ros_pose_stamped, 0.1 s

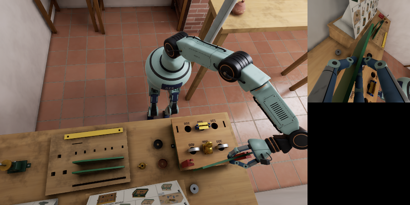R 614 120 1129, 12 -78 -61, -99 -15 0, 3, tips 0 -13 146, 6 4 144, -6 4 144. Base. Camera 664 -277 1870, -42 12 -90, 13 99 7
pose: {position: {x: 0.6141, y: 0.1199, z: 1.1293}, orientation: {x: 0.682, y: -0.584, z: 0.334, w: 0.287}}
gripper: {position: 0.0029}
thumb: {thumb_x: 0.0000, thumb_y: -0.0134, thumb_z: 0.1462}
index: {index_x: 0.0060, index_y: 0.0045, index_z: 0.1442}
middle: {middle_x: -0.0061, middle_y: 0.0043, middle_z: 0.1442}
base: {forward: 0.0000, left: 0.0000, turn_left: 0.000}

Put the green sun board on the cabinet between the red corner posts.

pose: {position: {x: 0.6143, y: 0.1252, z: 1.1286}, orientation: {x: 0.682, y: -0.584, z: 0.334, w: 0.287}}
gripper: {position: 0.0092}
thumb: {thumb_x: 0.0000, thumb_y: 0.0121, thumb_z: 0.1297}
index: {index_x: -0.0011, index_y: -0.0125, index_z: 0.1351}
middle: {middle_x: 0.0009, middle_y: -0.0126, middle_z: 0.1360}
base: {forward: 0.0000, left: -0.0001, turn_left: 0.000}
